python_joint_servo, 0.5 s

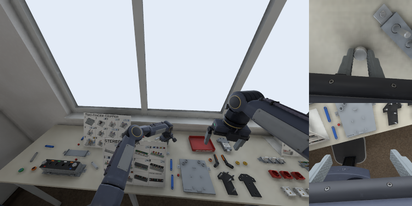R joints -14 8 5 91 -20 88 20, 400 -198 428, 0 0 -100, 0 -100 0, 110. L joints 3 85 34 47 -62 67 -97, 631 56 20, 0 0 -100, -73 68 0, 24. Torso joints 597. Base. Camera 60 20 830, 81 20 -55, 24 -97 0
right.servo_j([-0.236, 0.137, 0.086, 1.594, -0.344, 1.528, 0.357])
right.gripper.move(0.110)
left.servo_j([0.052, 1.491, 0.597, 0.828, -1.074, 1.165, -1.689])
left.gripper.move(0.024)
torso.move(0.597)
base.move(0.000, 0.000, 0.000)

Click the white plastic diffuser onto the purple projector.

right.servo_j([-0.236, 0.137, 0.086, 1.596, -0.344, 1.527, 0.357])
left.servo_j([0.046, 1.440, 0.616, 0.855, -1.066, 1.203, -1.680])
left.gripper.move(0.000)
